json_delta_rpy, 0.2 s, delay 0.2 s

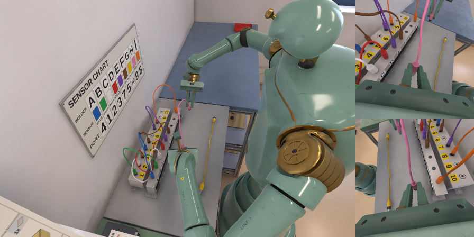R 432 -226 111, 0 65 -76, 100 0 0, 12. L 406 43 105, 18 -73 -65, -97 -24 0, 14. Base. Camera 269 549 836, 20 -67 -72, -97 -24 -5

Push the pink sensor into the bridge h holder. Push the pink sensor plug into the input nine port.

{"right": {"position": {"x": 12.9, "y": -14.8, "z": 10.7}, "rotation": {"roll": 4.5, "pitch": 0.1, "yaw": 0.0}, "grip": 0.00}, "left": {"position": {"x": 1.1, "y": -28.0, "z": 8.8}, "rotation": {"roll": -4.1, "pitch": -1.9, "yaw": 6.4}, "grip": 0.00}}
